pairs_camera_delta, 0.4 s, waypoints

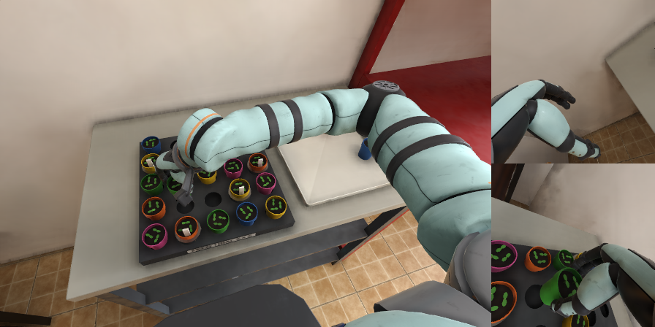R -147 44 494, -2 61 79, -87 -40 29, 43, tips 13 9 105, 17 65 105, 3 65 106. L -460 18 336, -2 61 79, 54 67 -50, 68, tips 13 1 105, 18 -80 106, 3 -80 106. Base. Head -18 48. Camera 551, 3 -61 -79

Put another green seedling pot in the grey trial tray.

R: position x=-7 y=+28 z=+32 rotation rx=+0.0 ry=-0.3 rz=+0.2 grip=-15 thumb thumb_x=+1 thumb_y=+17 thumb_z=-2 index index_x=+0 index_y=-11 index_z=-2 middle middle_x=+0 middle_y=-6 middle_z=-2 | L: position x=+0 y=+0 z=+0 rotation rx=+0.0 ry=+0.0 rz=+0.1 grip=+1 thumb thumb_x=+0 thumb_y=+0 thumb_z=+0 index index_x=+0 index_y=+0 index_z=+0 middle middle_x=+0 middle_y=+0 middle_z=+0 | base forward=+0 left=+0 turn_left=+0.0
